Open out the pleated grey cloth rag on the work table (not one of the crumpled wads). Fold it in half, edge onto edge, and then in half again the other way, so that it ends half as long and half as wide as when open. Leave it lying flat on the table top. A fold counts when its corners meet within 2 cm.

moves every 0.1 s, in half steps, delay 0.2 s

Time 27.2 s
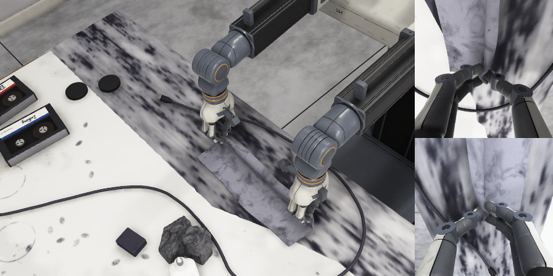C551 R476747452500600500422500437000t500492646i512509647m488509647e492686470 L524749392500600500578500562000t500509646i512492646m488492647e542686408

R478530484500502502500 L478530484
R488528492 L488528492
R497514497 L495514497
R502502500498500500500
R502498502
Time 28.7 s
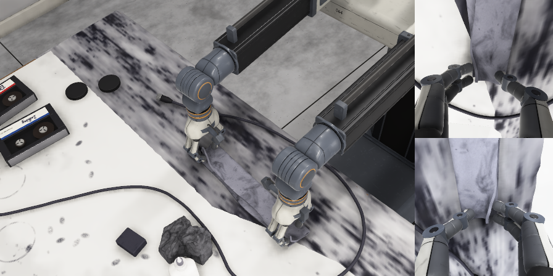C551 R467752446500600500422500438030t500476646i512523646m488523647e486690464 L516753385500600500578500562036t500527646i512474646m488474647e535690402

R488444527 L500468500500522502500
R480428556 L502472502500542502500
R473432582 L507476505498560502500
R470446595 L510478508498570502500
R467456600 L512488510498576502500
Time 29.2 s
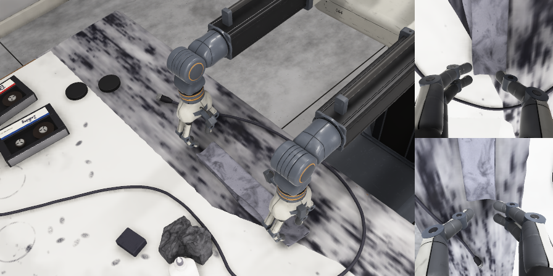C551 R463739455500600500422500438030t500476646i512523646m488523647e482679473 L516747385499600500592501539036t500527645i512474646m488474647e535685402

R466462602 L514502509500576502500
R464466604 L512512508500576502500
R466470602 L508516506499576504500
R467474591 L505516505499578504500
R473478580 L505516503500576502500
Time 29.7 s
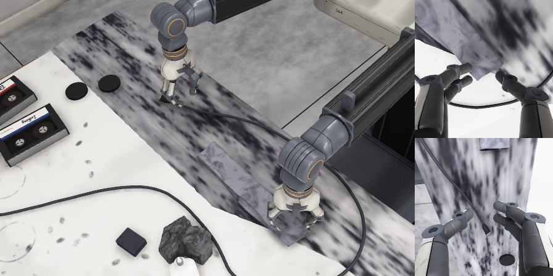C551 R454729482500600499422500438030t500476646i512523646m488523647e475671495 L518748387497600502596503473036t500527645i512474646m488474647e538686403

R480482564 L504512501500576502500
R486486546 L502508502498572502500
R494492526 L502502502498546502500
hold
L502498500500502500500
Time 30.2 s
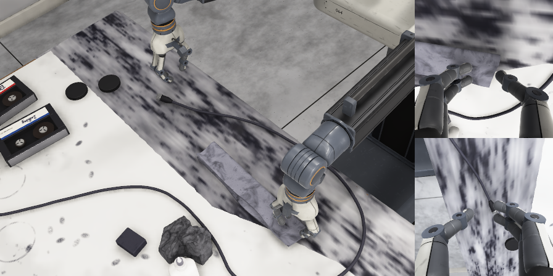C551 R449726496500600500422500438030t500476646i512523646m488523647e471669508 L519751387497600504563505423036t500527645i512474646m488474647e539688402

hold
hold
hold
L500496502
R502496500
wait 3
L501508494500502500500
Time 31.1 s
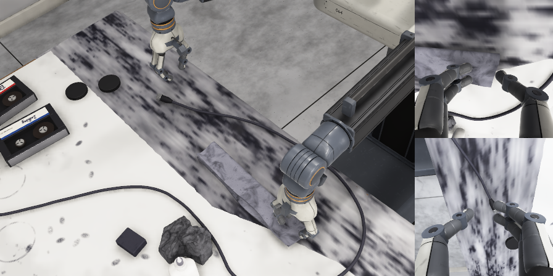C551 R449726496500600500422500438030t500476646i512523646m488523647e471668508 L518751387497600504562505422036t500527645i512474646m488474647e539688402

R502498502 L502518489500504500500
L502526491
L502524498
L500518500
L500510500
L502504502
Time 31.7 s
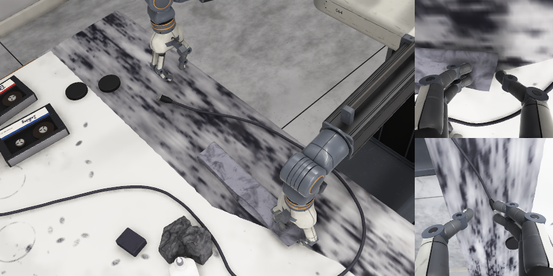C551 R449726496500600500422500438030t500476646i512523646m488523647e471669508 L518757385497600504561505421036t500527645i512474646m488474647e538693400

hold
hold
Lt500496500i500503500m500504500
Lt500495500i500504500m500505500
hold
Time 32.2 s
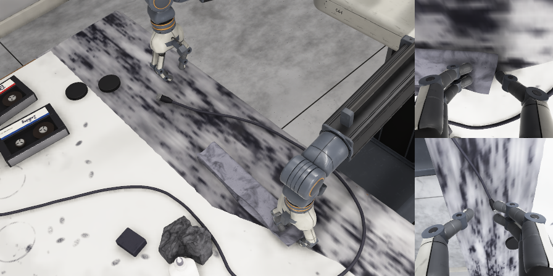C551 R449726496500600500422500438030t500476646i512523646m488523647e471669508 L518758385497600504561505421035t500527645i512474646m488474646e538694400

Lt500495500i500504500m500505500
Lt500495500i500504500m500505500
Lt500495500m500505500
Lt500495500i500504500m500505500
Lt500495500m500505500
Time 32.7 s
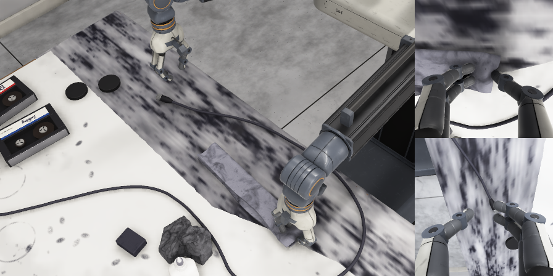C551 R449726496500600500422500438030t500476646i512523646m488523647e471669508 L518758386497600504561505421023t500519645i512479646m488480647e538694400

Lt500495500i500504501m500505500
Lt500495500i500504501m500505500
Lt500495500i500504500m500505500
Lt500495500i500505500m500505500
Lt500495500i500505500m500506500
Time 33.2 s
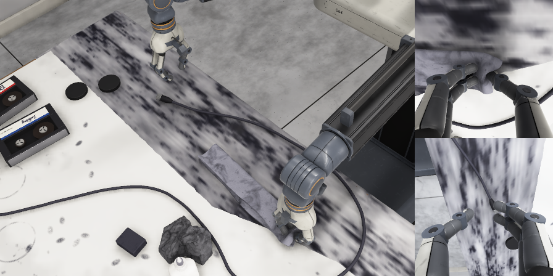C551 R449726496500600500422500438030t500476646i512523646m488523647e471669508 L518757386497600504561505421011t500512645i512483647m488485647e538694400

Lt500495500i500505500m500506500
Lt500495500i500505500m500506500
Lt500495500i500505500m500506500
Lt500494499i500506499m500502499
Lt500498499i500506500
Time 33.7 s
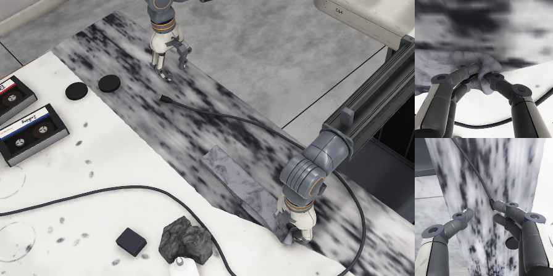C551 R449726496500600500422500438030t500476646i512523646m488523647e471669508 L518757386497600504561505421002t500507647i512488647m488489648e538694400

Li500507500
Lt500495498i500503499m500505499
Lt500491496i500505497m500507498
Li500505497m500507498
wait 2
L502486500
L500468502
L499450504
L498446509
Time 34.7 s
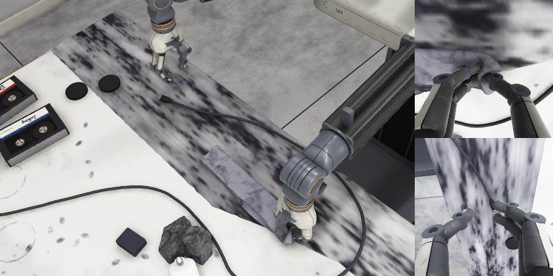C551 R449726496500600500422500438030t500476646i512523646m488523647e471669508 L518755385497600504561505421000t500506646i512489647m488490647e538691400

L499462506
hold
hold
hold
L490476519496500501500
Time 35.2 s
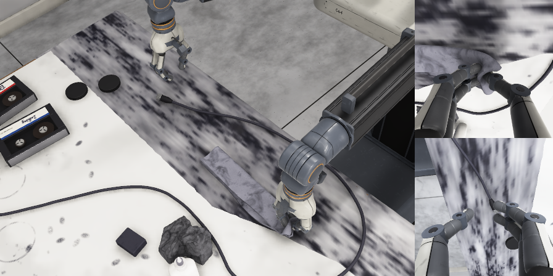C551 R449726496500600500422500438030t500476646i512523646m488523647e471669508 L518748386497600504561505421000t500506646i512489647m488490647e538685401

L475456536490500500500
L458444561485500499500
L447446575487500497500
L439454585487500497500
L434466591487500499500
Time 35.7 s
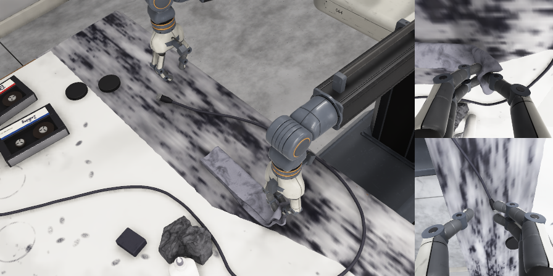C551 R449726496500600500422500438030t500476646i512523646m488523647e471669508 L510738397498600496561498421000t500506646i512489647m488490647e531677415

L433478593487500499500
L433490593487500499500
L433506593487500499500
L433520593487500499500
L438536588487500499500
